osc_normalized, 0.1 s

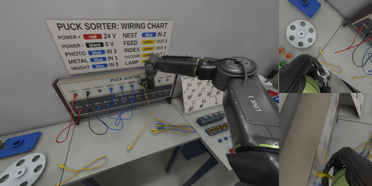R 645 -208 255, 52 53 -67, -4 -77 -64, 1, tips 15 33 108, 19 54 110, 6 45 63, -10 44 56, -22 42 51. L 347 299 327, -4 -87 -49, -37 -44 82, 14, tips 17 -26 106, 17 -68 108, 7 -44 74, -10 -40 66, -21 -39 59. Base. Head -17 36. Camera 103 -24 609, 77 -24 -59, -29 -96 0

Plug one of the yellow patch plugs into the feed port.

[0.003, 0.000, 0.002, 0.000, 0.000, 0.000, 1.00, 0.000, 0.000, 0.000, 0.000, 0.000, 0.000, 0.000, 0.000, 0.000, 0.000, 0.000, 0.000, 0.000, 0.000, 0.000, -0.004, 0.001, 0.001, 0.000, 0.000, 0.000, 0.71, 0.000, 0.000, 0.000, 0.000, 0.000, 0.000, 0.000, 0.000, 0.000, 0.000, 0.000, 0.000, 0.000, 0.000, 0.000, 0.000, 0.000, 0.000, 0.000, 0.000]
